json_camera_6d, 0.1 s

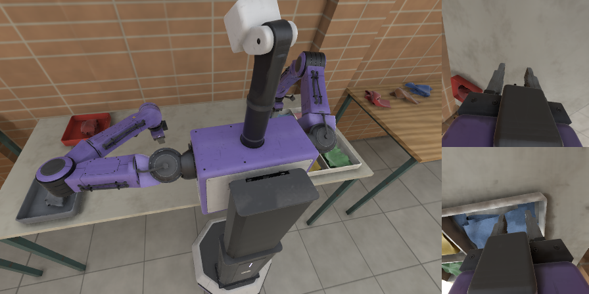R 317 -192 1254, -3 65 76, -21 -74 63, 41. L -287 -49 963, -9 35 93, 34 89 -30, 44. Base. Camera 1667, 3 -65 -76
{"right": {"position": [0.317, -0.192, 1.254], "rotation": [-0.978, 0.140, -0.156, -0.208, -0.745, 0.634], "gripper": 0.041}, "left": {"position": [-0.287, -0.049, 0.963], "rotation": [0.935, -0.291, 0.203, 0.343, 0.889, -0.302], "gripper": 0.044}, "base": [0.000, 0.000, 0.000]}

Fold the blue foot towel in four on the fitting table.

{"right": {"position": [0.316, -0.185, 1.269], "rotation": [-0.978, 0.139, -0.155, -0.207, -0.746, 0.633], "gripper": 0.038}, "left": {"position": [-0.286, -0.049, 0.964], "rotation": [0.935, -0.292, 0.204, 0.343, 0.889, -0.302], "gripper": 0.044}, "base": [0.000, 0.000, 0.000]}
